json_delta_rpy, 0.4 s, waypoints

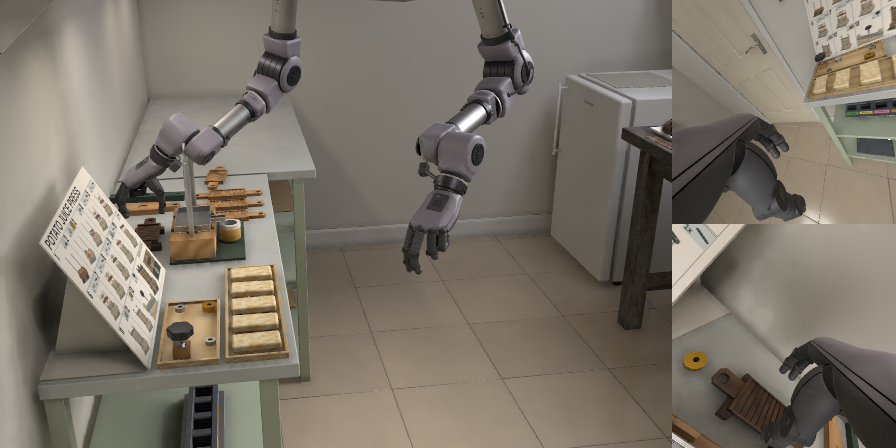R 365 -442 94, -11 -11 -99, 72 -70 0, 68, tips 15 5 124, 24 88 125, 5 88 126, -11 40 66, -27 37 59. L 291 310 132, 0 0 -100, -100 1 0, 60, tips 15 -9 125, 24 -84 125, 5 -84 125, -11 -40 66, -27 -37 60. Base. Camera 1467 1002 757, -73 -57 -37, -61 80 -2

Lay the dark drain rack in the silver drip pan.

{"right": {"position": {"x": -1.0, "y": -0.1, "z": -57.3}, "rotation": {"roll": 0.0, "pitch": 0.0, "yaw": -0.5}, "thumb": {"thumb_x": 0.0, "thumb_y": 1.4, "thumb_z": 0.0}, "index": {"index_x": -0.2, "index_y": -0.9, "index_z": 0.0}, "middle": {"middle_x": 0.0, "middle_y": -0.9, "middle_z": 0.0}, "ring": {"ring_x": -0.2, "ring_y": 0.0, "ring_z": 0.1}, "little": {"little_x": -0.2, "little_y": -0.1, "little_z": 0.1}}, "left": {"thumb": {"thumb_x": 0.1, "thumb_y": 0.0, "thumb_z": 0.0}, "index": {"index_x": 0.0, "index_y": 0.3, "index_z": -0.7}, "middle": {"middle_x": 0.0, "middle_y": -0.1, "middle_z": -0.8}, "ring": {"ring_x": 0.0, "ring_y": 0.0, "ring_z": 0.5}, "little": {"little_x": -0.1, "little_y": -0.2, "little_z": 0.3}}, "base": {"forward": -0.2, "left": -0.1, "turn_left": 0.0}}
